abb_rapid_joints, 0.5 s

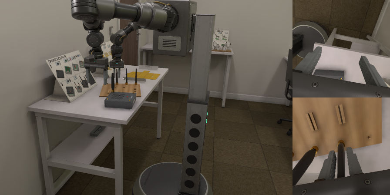R joints 85 34 -124 82 -53 1 30, 544 -329 74, 0 0 -100, 94 34 1, 23. L joints 107 56 -120 135 -72 -5 76, 370 349 236, 0 0 -100, 100 0 0, 80. Torso joints 858. Base. Camera -197 1456 596, 25 -91 -34, -96 -28 2
T_ROB_R: MoveAbsJ [85.1,34.0,-123.6,82.0,-53.2,0.6,29.7], vmax, fine, tool0;
T_ROB_R: g_MoveTo 23.1;
T_ROB_L: MoveAbsJ [106.8,55.8,-120.1,135.5,-72.3,-4.8,76.5], vmax, fine, tool0;
T_ROB_L: g_MoveTo 79.7;
Set_torso [857.8];
Set_base [0.0,0.0,0.0];

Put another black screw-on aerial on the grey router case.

T_ROB_R: MoveAbsJ [87.6,34.7,-122.7,85.0,-55.6,0.7,31.4], vmax, fine, tool0;
T_ROB_R: g_MoveTo 0.0;
T_ROB_L: MoveAbsJ [106.8,55.9,-120.1,135.6,-72.3,-4.9,76.5], vmax, fine, tool0;
